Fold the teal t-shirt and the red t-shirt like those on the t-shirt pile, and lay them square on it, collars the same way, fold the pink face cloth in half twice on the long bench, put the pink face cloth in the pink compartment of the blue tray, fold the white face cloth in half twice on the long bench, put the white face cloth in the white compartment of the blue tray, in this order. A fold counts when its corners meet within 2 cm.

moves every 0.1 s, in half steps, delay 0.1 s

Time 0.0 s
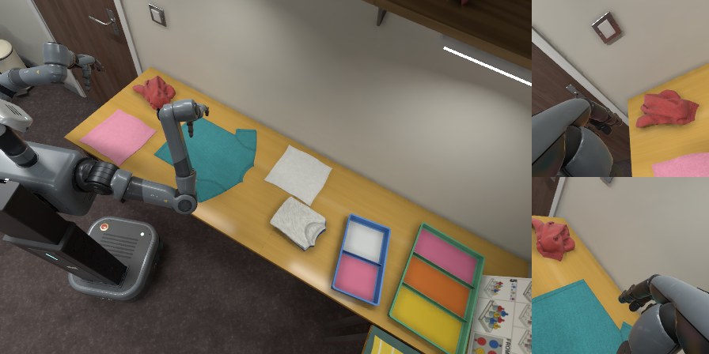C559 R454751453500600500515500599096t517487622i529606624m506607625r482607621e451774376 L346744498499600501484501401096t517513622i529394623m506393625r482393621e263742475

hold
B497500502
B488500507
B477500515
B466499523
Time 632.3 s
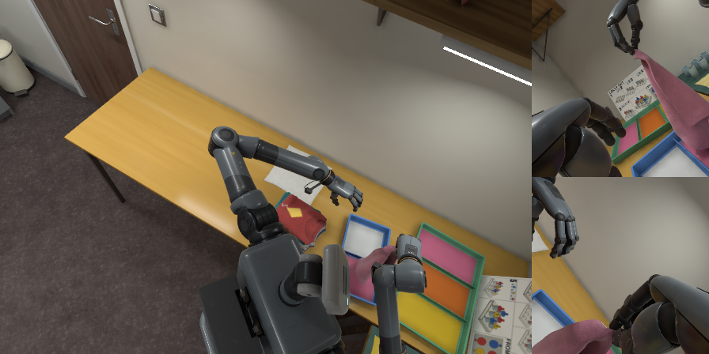C559 R640736321533594512533476591000t516546621i524557625m506551623r487549621e621756226 L611765374543588480421547540059t517491624i527416625m506416624r484415621e488706398

hold
hold
hold
hold
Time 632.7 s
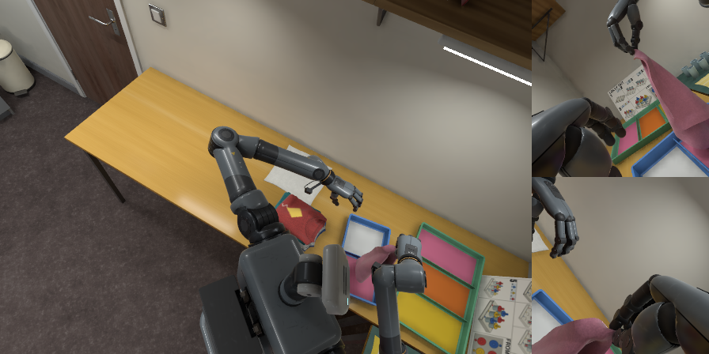C559 R640736321533594512533476591000t516546621i524557625m506551623r487549621e621756226 L611765374543588480421547540059t517491624i527416625m506416624r484415621e488706398

hold
hold
hold
hold
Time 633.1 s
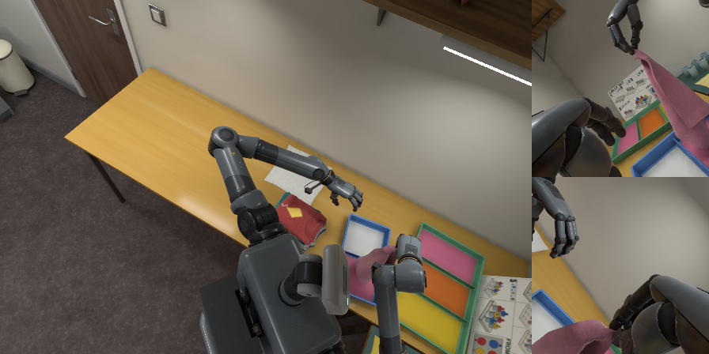C559 R640736321533594512533476591000t516546621i524557625m506551623r487549621e621756226 L611765374543588480421547540059t517491624i527416625m506416624r484415621e488706398

hold
hold
hold
hold
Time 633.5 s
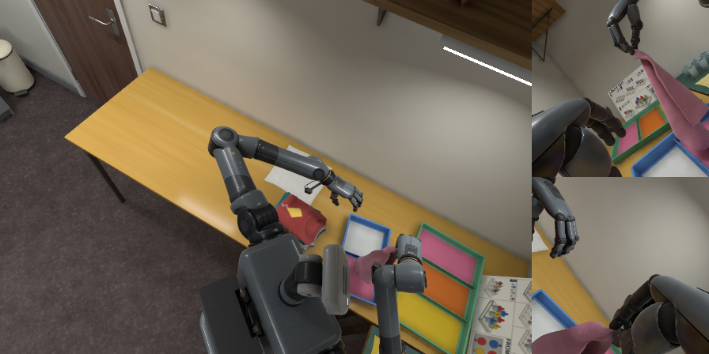C559 R640736321533594512533476591000t516546621i524557625m506551623r487549621e621756226 L611765374543588480421547540059t517491624i527416625m506416624r484415621e488706398

hold
hold
hold
hold
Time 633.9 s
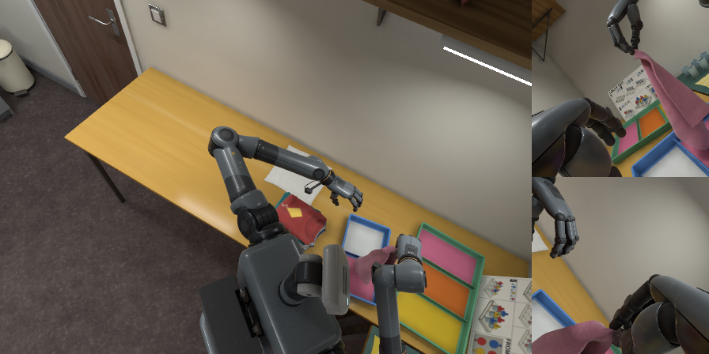C559 R640736321533594512533476591000t516546621i524557625m506551623r487549621e621756226 L611765374543588480421547540059t517491624i527416625m506416624r484415621e488706398

hold
hold
hold
hold
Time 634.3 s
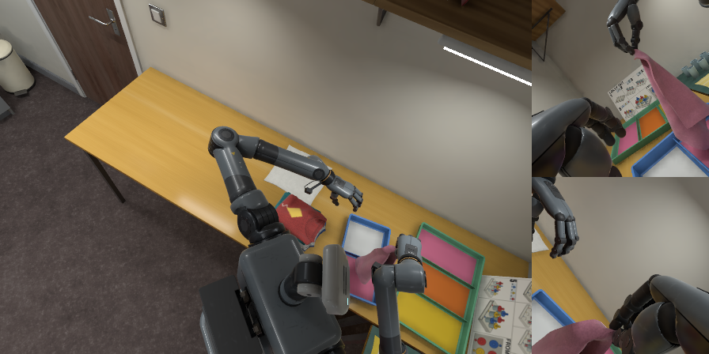C559 R640736321533594512533476591000t516546621i524557625m506551623r487549621e621756226 L611765374543588480421547540059t517491624i527416625m506416624r484415621e488706398

hold
hold
hold
hold
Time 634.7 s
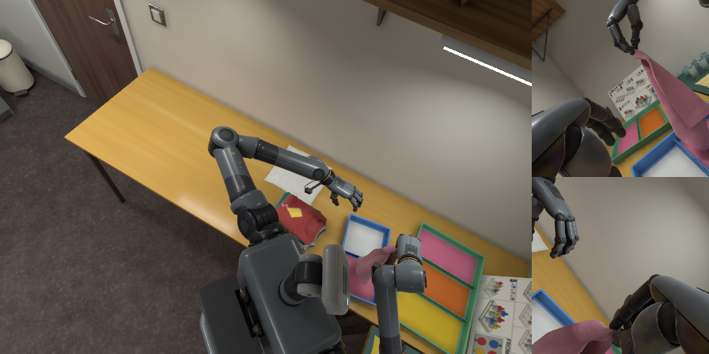C559 R640736321533594512533476591000t516546621i524557625m506551623r487549621e621756226 L611765374543588480421547540059t517491624i527416625m506416624r484415621e488706398

hold
hold
hold
hold
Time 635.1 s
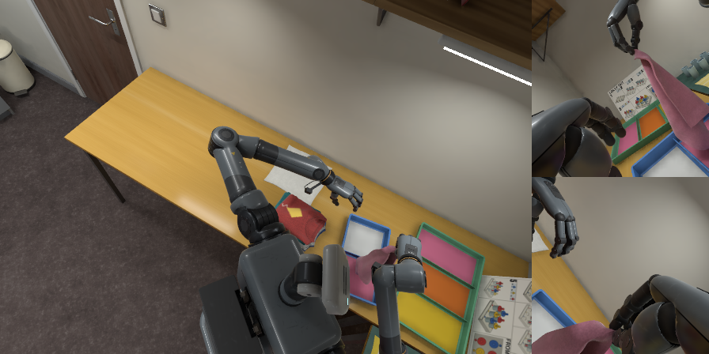C559 R640736321533594512533476591000t516546621i524557625m506551623r487549621e621756226 L611765374543588480421547540059t517491624i527416625m506416624r484415621e488706398

hold
hold
hold
hold
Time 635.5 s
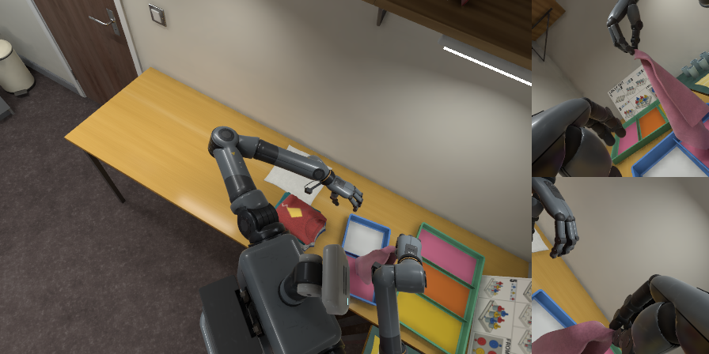C559 R640736321533594512533476591000t516546621i524557625m506551623r487549621e621756226 L611765374543588480421547540059t517491624i527416625m506416624r484415621e488706398

hold
hold
hold
hold
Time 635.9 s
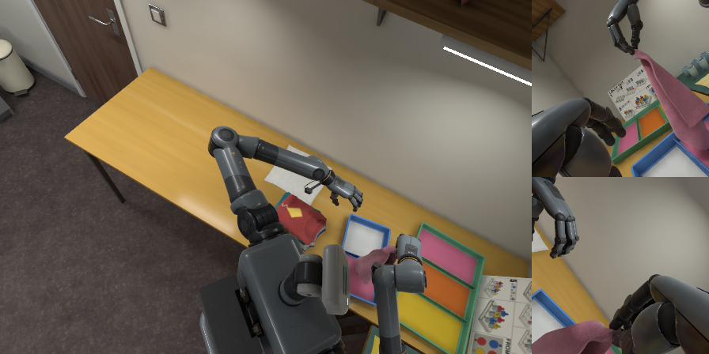C559 R640736321533594512533476591000t516546621i524557625m506551623r487549621e621756226 L611765374543588480421547540059t517491624i527416625m506416624r484415621e488706398

hold
hold
hold
hold
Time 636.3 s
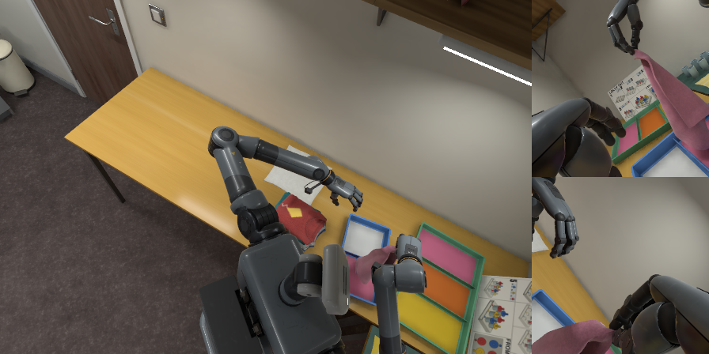C559 R640736321533594512533476591000t516546621i524557625m506551623r487549621e621756226 L611765374543588480421547540059t517491624i527416625m506416624r484415621e488706398

hold
hold
hold
hold
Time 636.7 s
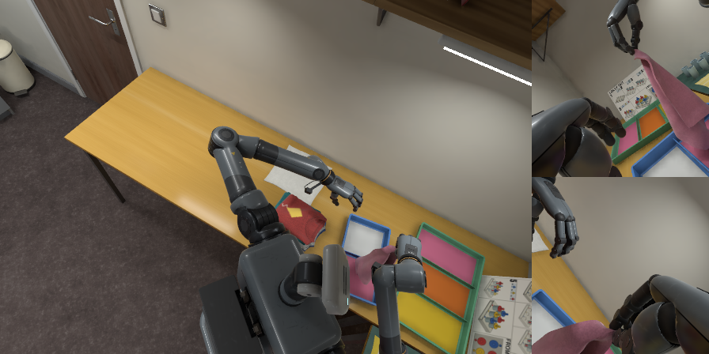C559 R640736321533594512533476591000t516546621i524557625m506551623r487549621e621756226 L611765374543588480421547540059t517491624i527416625m506416624r484415621e488706398

hold
hold
hold
hold
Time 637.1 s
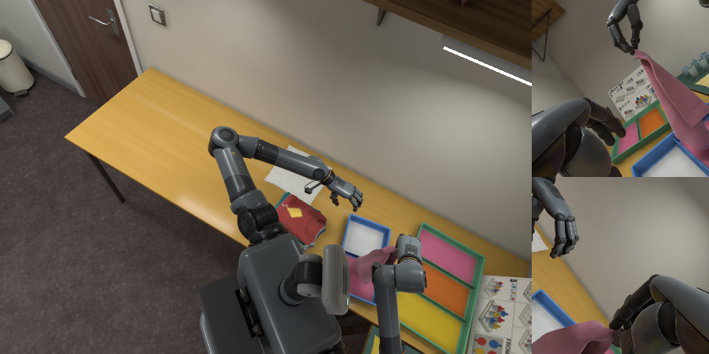C559 R640736321533594512533476591000t516546621i524557625m506551623r487549621e621756226 L611765374543588480421547540059t517491624i527416625m506416624r484415621e488706398

hold
hold
hold
hold
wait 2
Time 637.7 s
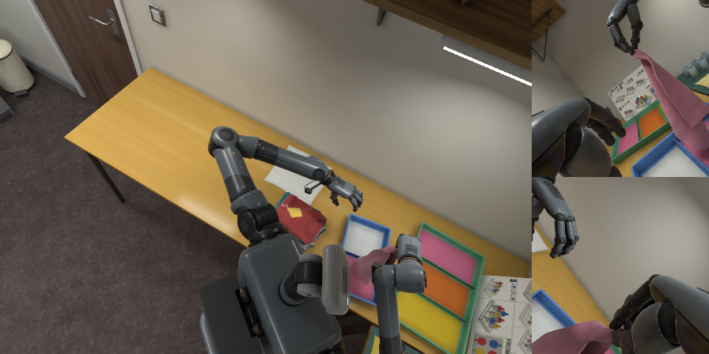C559 R640736321533594512533476591000t516546621i524557625m506551623r487549621e621756226 L611765374543588480421547540059t517491624i527416625m506416624r484415621e488706398

hold
hold
hold
hold
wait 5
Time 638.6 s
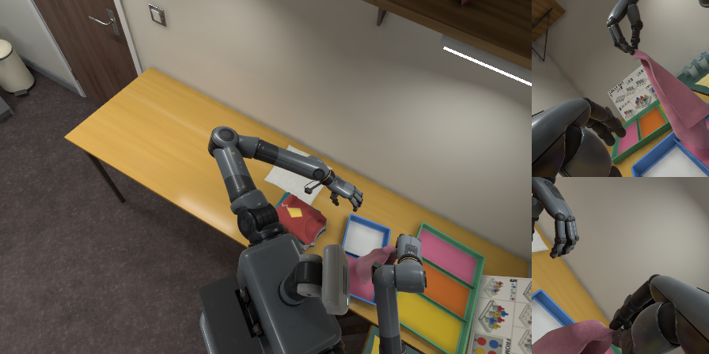C559 R640736321533594512533476591000t516546621i524557625m506551623r487549621e621756226 L611765374543588480421547540059t517491624i527416625m506416624r484415621e488706398

hold
hold
hold
hold
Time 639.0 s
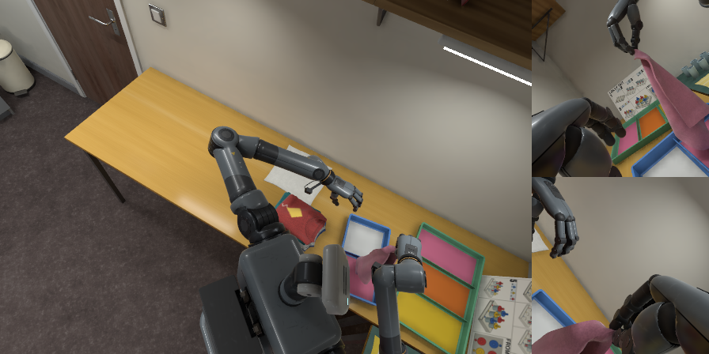C559 R640736321533594512533476591000t516546621i524557625m506551623r487549621e621756226 L611765374543588480421547540059t517491624i527416625m506416624r484415621e488706398

hold
hold
hold
hold
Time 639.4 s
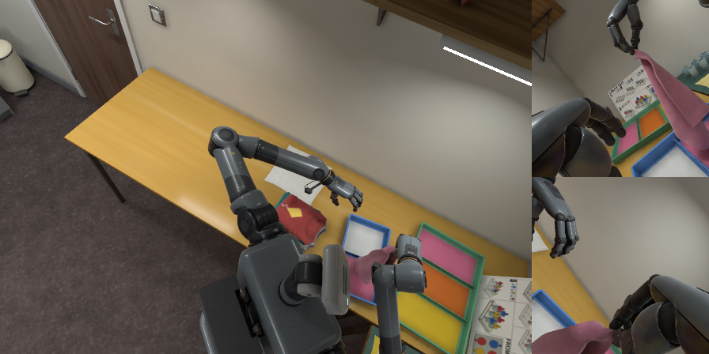C559 R640736321533594512533476591000t516546621i524557625m506551623r487549621e621756226 L611765374543588480421547540059t517491624i527416625m506416624r484415621e488706398

hold
hold
hold
hold
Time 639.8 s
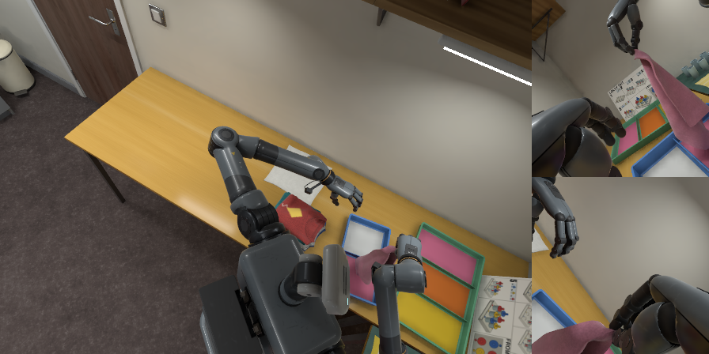C559 R640736321533594512533476591000t516546621i524557625m506551623r487549621e621756226 L611765374543588480421547540059t517491624i527416625m506416624r484415621e488706398

hold
hold
hold
hold
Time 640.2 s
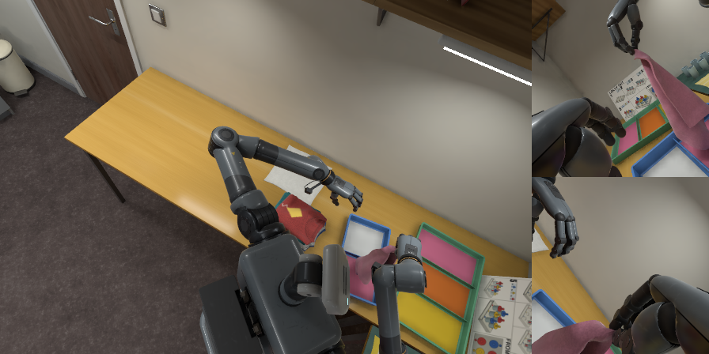C559 R640736321533594512533476591000t516546621i524557625m506551623r487549621e621756226 L611765374543588480421547540059t517491624i527416625m506416624r484415621e488706398

hold
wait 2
R499498498 L499498498498500501500
R499496498503498501500 L501500497497500503500
R499494498503496501500 L502500495496498506500
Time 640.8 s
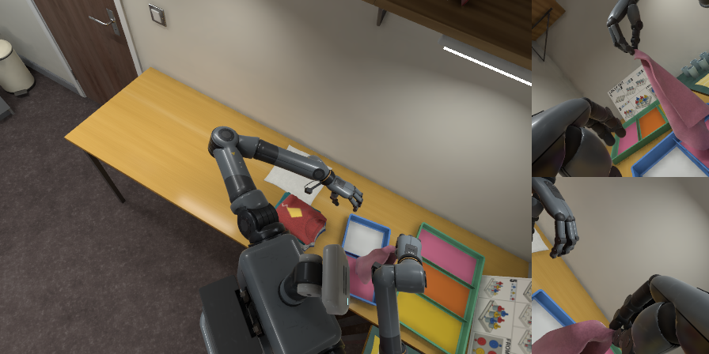C559 R640736321533594512533476591000t516546621i524557625m506551623r487549621e621756226 L611764374542588479421547540059t517491624i527416625m506416624r484415621e487706398

R501492497501494502500 L504500492492498507500
R501490497499492503500 L505502492489498510500
R499488498501490502500 L508504493488496513500t500499500i500501500
R500486500501488502500 L507504491486494514500i500501500
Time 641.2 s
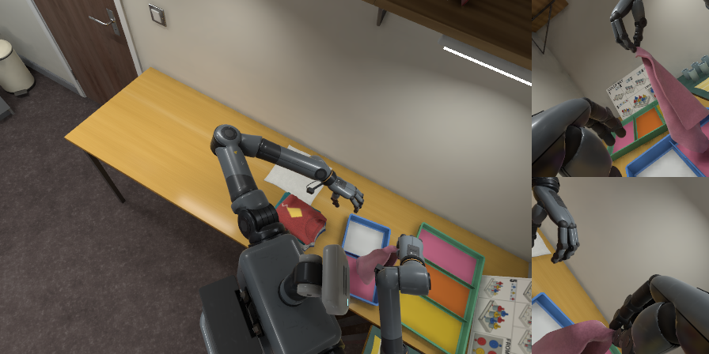C559 R640735321531594514529476593000t516546621i524557625m506551623r487549621e621756226 L611765372538589475418545536059t517491624i527416625m506416624r484415621e490704399

R501484497501488502500 L507504489482494515500t499500500r500501500
R501482497501486504500 L509504488480494516500t500499500m500501500
R502480499501484504500 L510504488478494516500i500501500m500501500
R500480500501484504500 L509506484475492518500t500499500
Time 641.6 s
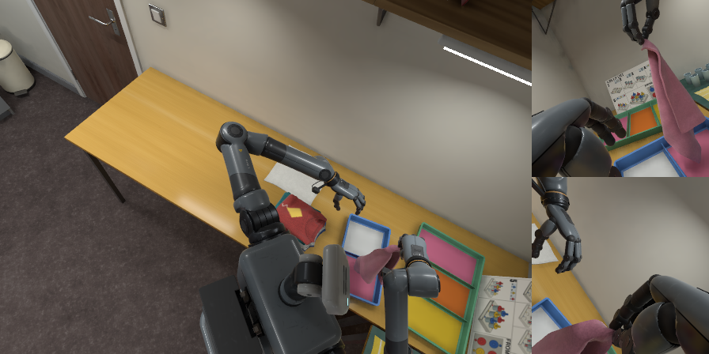C559 R640732321528594518521476595000t516546621i524557625m506551623r487549621e622755226 L613766370529589465412539527058t517491624i527417625m506416624r484416621e495703400

R499482498499484504500 L509506484472490517500r500501500
R499482498499484504500 L509506484472490517500t500499500m500501500
R500478500501482504500 L510506481471488515500t500500499m500500501
R502478499501482504500 L510506481471488515500t500496500i500503500m500501500
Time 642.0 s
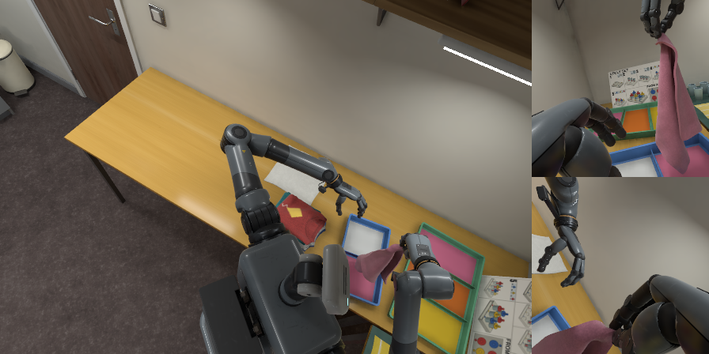C559 R640728321523595521510476597000t516546621i524557625m506551623r487549621e624753227 L614767366520584449406531514057t517490624i527417625m506416624r484417621e498708402

R502480499499482504500 L511506483471488513500t500499500i500501500m500501500r500501500
R502480499499484504500 L509506484468486512500
R502480499499484504500 L509508484467486510500m500501500r500501500
R500480500499484504500 L509510484469486509500
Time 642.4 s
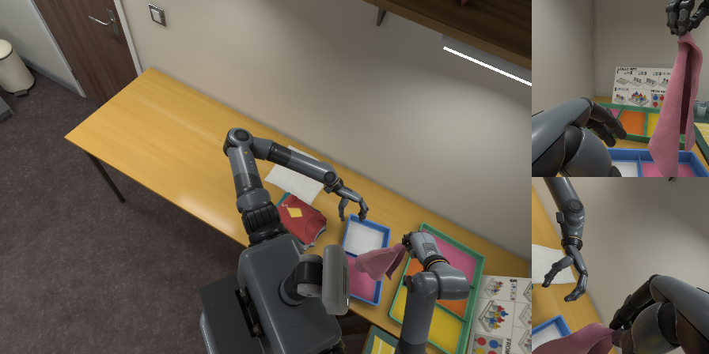C559 R640723321517596524498476597000t515546621i524557625m506551623r487549621e626750229 L617768361518572433403523499054t517488624i527419625m506417625r484417621e500713402

R500478500501482504500 L508510482469486507500t500499500i500501500r500501500
R502480499501484504500 L506508483469486507500m500501500
R503482497499484504500 L505506485468484505500
R501482497499484504500 L505506485469484503500e493528494
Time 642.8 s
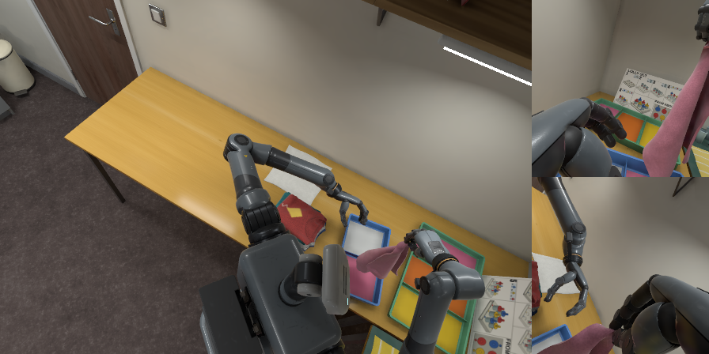C559 R640719321511596526487476596000t515546621i524557625m506551623r487549621e628748232 L619769357522555420402515484053t517488624i527419625m506418625r484418621e500720402

R500482500499484504500m500492496 L505508485471484502500r500501500e493530492
R502482499499486503500i498477489 L505508483471484502500m500501500e486540486
R502482499499486503500 L503506484473486501500e482548481
R500486500499488503500 L501508485477488500500t500499500e484546480
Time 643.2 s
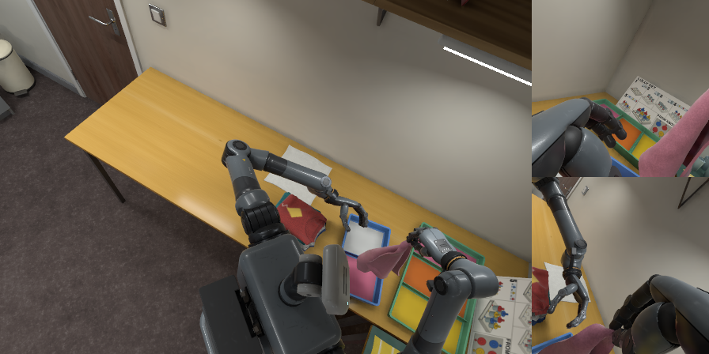C559 R641715321505596526476476594000t515546621i524557625m506551623r487549621e630744234 L620770354531537412405508470052t517488624i527419625m506419625r484419621e498727400

R500488500499490503500 L502508489480488499500e487538481
R500490500501492502500 L503506490483490500500e490530484
R502492499501494502500 L503504490485492499500
R502494499500496500500 L502502493491494499500
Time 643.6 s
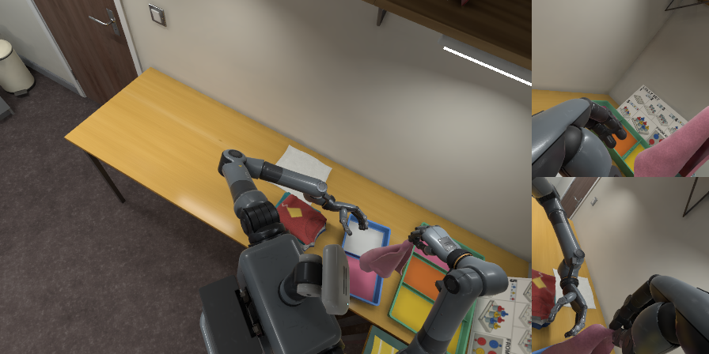C559 R640712321502597526469476592000t515546621i524557625m506551623r487549621e631742237 L621771351538523411408502461051t517487624i527419625m506419625r484419621e495736396

R500494500500496500500 L501500496496496499500
L499500498
hold
hold
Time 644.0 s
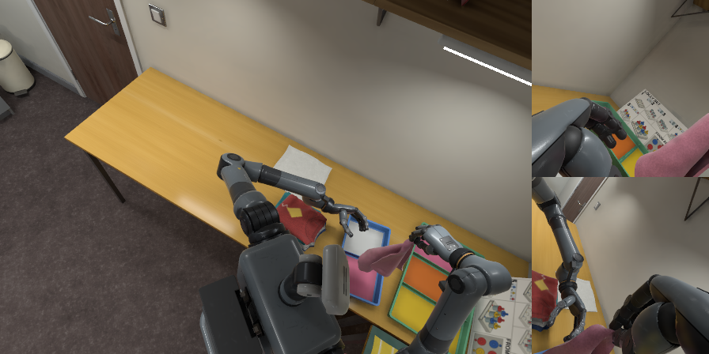C559 R640711321501597526466476591000t515546621i524557625m506551623r487549621e632741237 L621771350541518411409501458051t517487624i527419625m506419625r484419621e494739394

hold
hold
hold
hold
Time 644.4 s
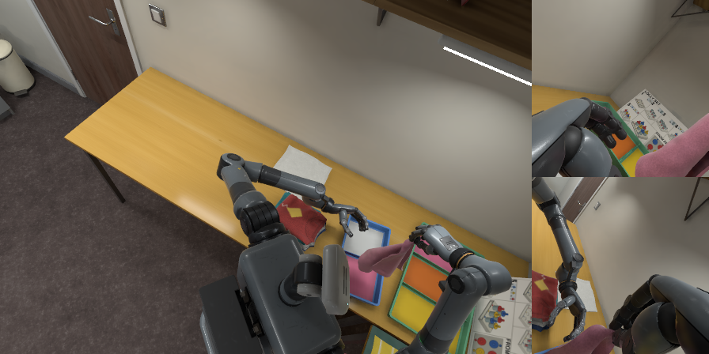C559 R641711321501597526467476591000t515546621i524557625m506551623r487549621e632741237 L621771350541519411409501458051t517487624i527419625m506419625r484419621e494739394

hold
hold
hold
hold
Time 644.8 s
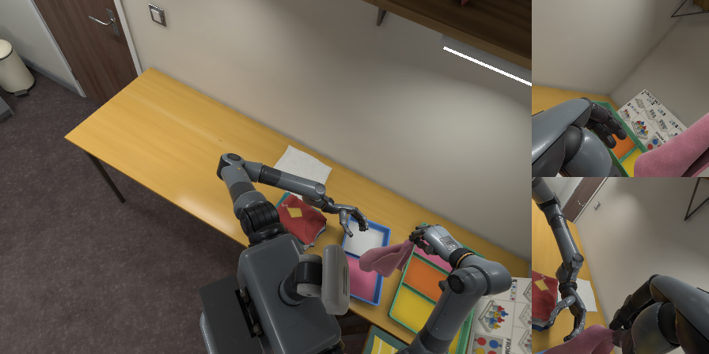C559 R641712321501597526467476591000t515546621i524557625m506551623r487549621e632741237 L621771350541519411409501458051t517487624i527419625m506419625r484419621e494739394

hold
hold
hold
hold
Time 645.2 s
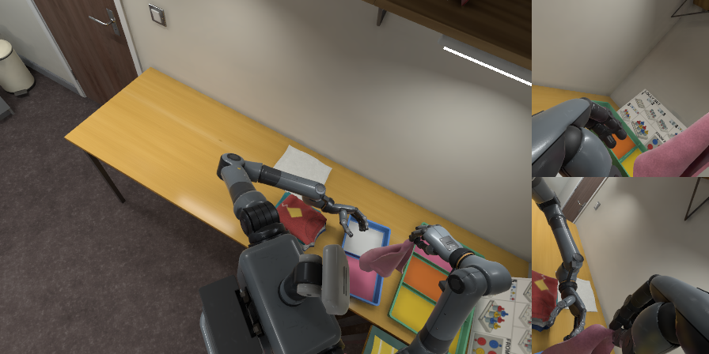C559 R641712321501597526467476591000t515546621i524557625m506551623r487549621e632741237 L621771350541519411409501458051t517487624i527419625m506419625r484419621e494739394

hold
hold
hold
hold
hold
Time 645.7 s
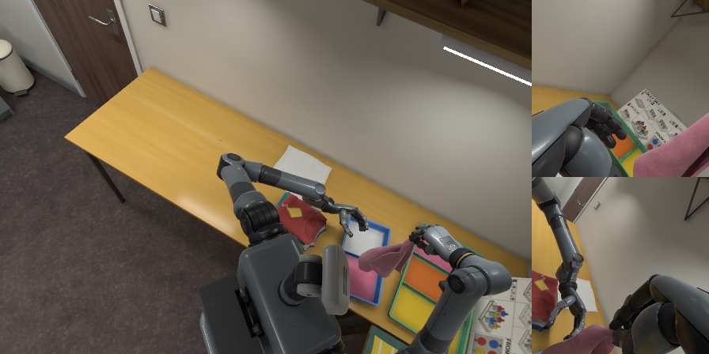C559 R641712321501597526467476591000t515546621i524557625m506551623r487549621e632741237 L621771350541519411409501458051t517487624i527419625m506419625r484419621e494739394

hold
hold
hold
hold
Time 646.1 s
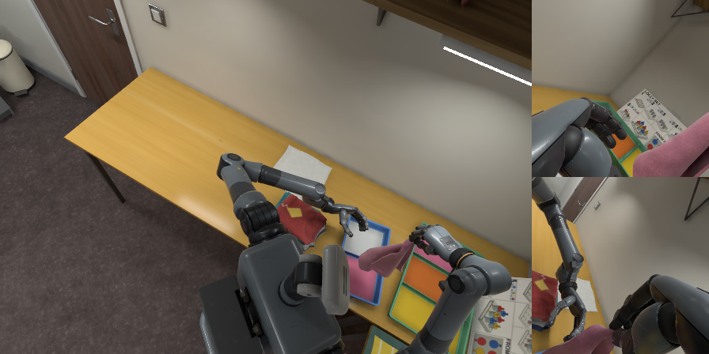C559 R641712321501597526467476591000t515546621i524557625m506551623r487549621e632741237 L621771350541519411409501458051t517487624i527419625m506419625r484419621e494739394

hold
hold
hold
hold
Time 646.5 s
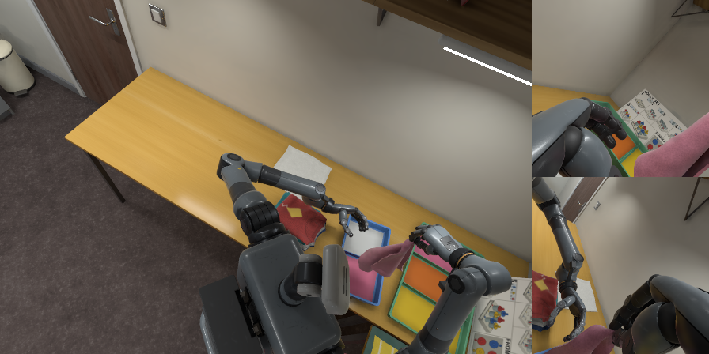C559 R641712321501597526467476591000t515546621i524557625m506551623r487549621e632741237 L621771350541519411409501458051t517487624i527419625m506419625r484419621e494739394

hold
hold
hold
L500498494498498501500i500501500r500501500
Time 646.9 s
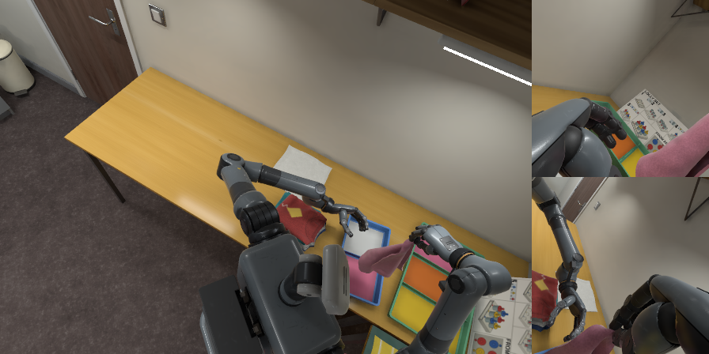C559 R641712321501597526467476591000t515546621i524557625m506551623r487549621e632741237 L621771350541519411409501458051t517487624i527419625m506419625r484419621e494739394

L500498489498496501500i500500501
L499496481500494500500t500496500i500502500m500502500
L499494473502490499500t500498500r500501500
L497494463500488500500t500495500i500504500
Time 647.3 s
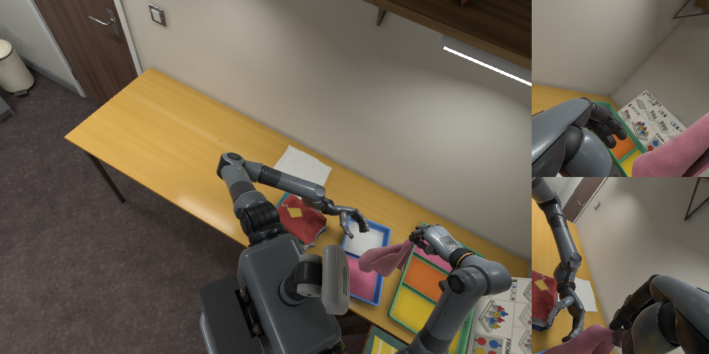C559 R641712321501597526467476591000t515546621i524557625m506551623r487549621e632741237 L622770348544518412410500456050t517486624i527420625m506420625r484420621e494737395

L495496457500486500500t500501500i500501500r500502500
L496496455500486500500t500501500m500501500
L498496454500484500500t499500500i500501500
L498496454500484500500t500499500i500501500m500501500r500501500
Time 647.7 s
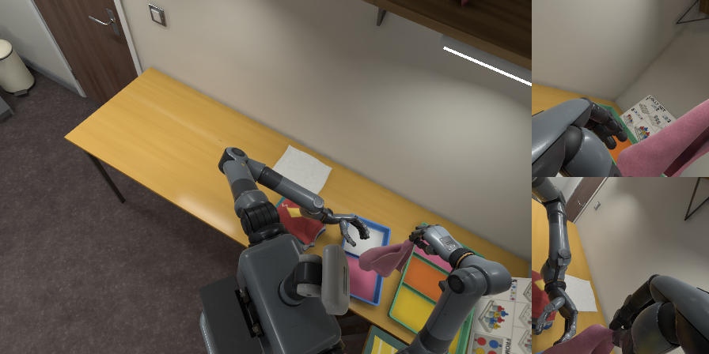C559 R640711321501597526467476591000t515546621i524557625m506551623r487549621e632741237 L621769340552518417415501447046t517484624i526422625m506421625r485422621e497733398

L497496452500484500500t500499500r500501500
L495496453500486500500m500501500
L494494455500486500500r500501500
L497496463500488500500t500496500i500503500m500502500e510534488
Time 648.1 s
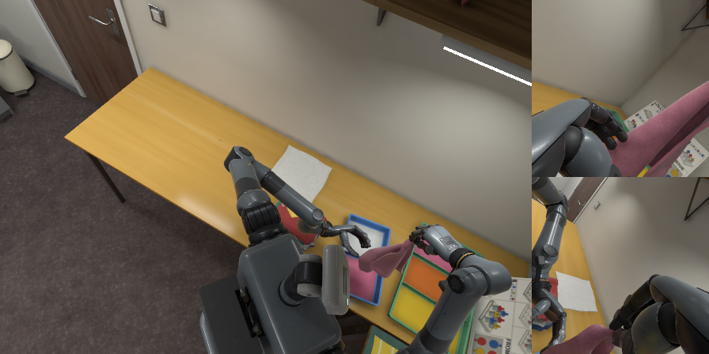C559 R641712321501597526467476591000t515546621i524557625m506551623r487549621e632741237 L621769330562518424422500437044t517484624i526423625m506422625r485423621e502734399

L499498468500490500500t500499500i500501500m500501500
L501498478500492500500
L500498487
hold
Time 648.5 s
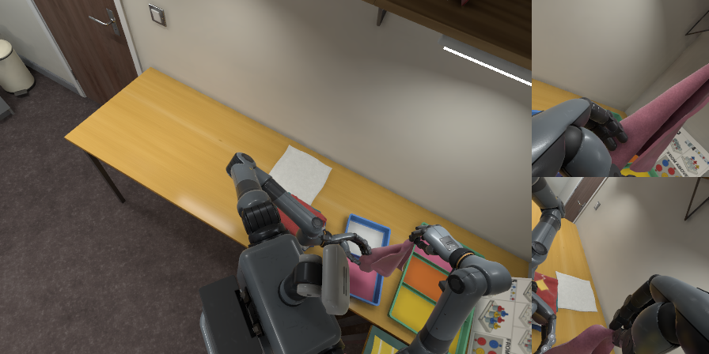C559 R641711321501597526467476591000t515546621i524557625m506551623r487549621e632741237 L621768324568518429428501431041t517482624i526425625m506424625r485423621e504741396

R500500500
hold
hold
hold
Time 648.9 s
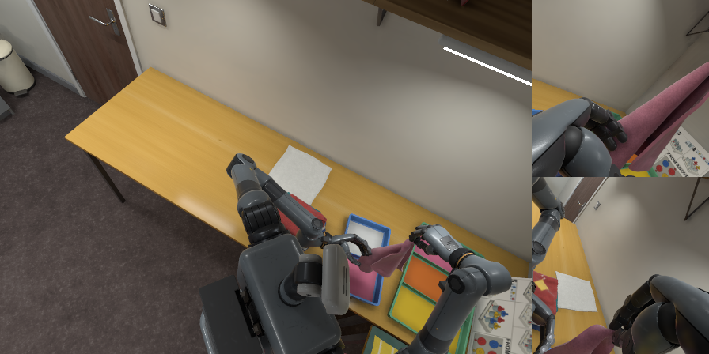C559 R641712321501597526467476591000t515546621i524557625m506551623r487549621e631741237 L621768323568518429428501431042t517482624i526424625m506424625r485423621e504741396

hold
hold
hold
hold
